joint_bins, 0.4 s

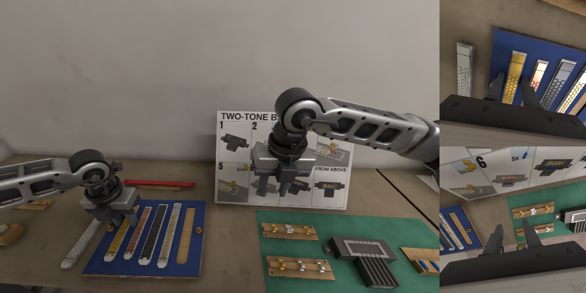R joints 75 64 -67 133 -88 101 88, 319 -229 151, 0 0 -100, -35 -94 0, 39. L joints 86 38 -102 101 -96 76 44, 434 148 31, 0 0 -100, -35 -94 0, 35. Torso joints 379. Base. Camera 123 -28 468, 76 -26 -59, -32 -95 0

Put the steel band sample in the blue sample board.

128 128 128 128 128 128 128 91 142 139 137 136 141 143 121 81 128 128 128 128
